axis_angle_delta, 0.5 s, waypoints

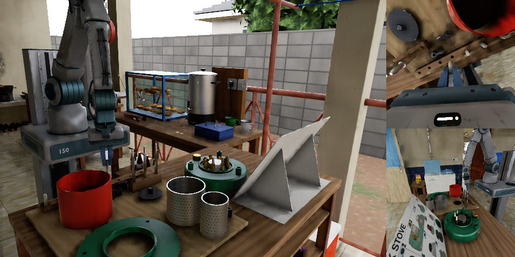R 334 14 919, -13 5 -99, -39 -92 0, 9. Camera 1156 -418 1279, -67 70 -26, 72 69 2

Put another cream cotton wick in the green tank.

position: 5.9 10.9 13.4; rotation: -0.25 -0.90 0.36 0.1; gripper: 0.8
